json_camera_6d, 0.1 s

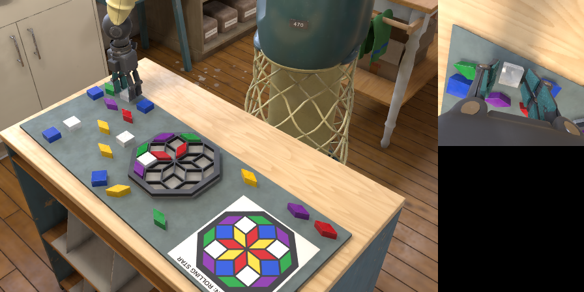R -299 -186 1642, 1 75 67, 80 39 -45, 55. Base. Camera 987, -1 -75 -66
{"arm": {"position": [-0.299, -0.186, 1.642], "rotation": [0.599, -0.539, 0.592, 0.800, 0.390, -0.455], "gripper": 0.055}, "base": [0.000, 0.000, 0.000]}

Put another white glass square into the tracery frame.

{"arm": {"position": [-0.299, -0.186, 1.642], "rotation": [0.599, -0.539, 0.592, 0.800, 0.390, -0.455], "gripper": 0.034}, "base": [0.000, 0.000, 0.000]}
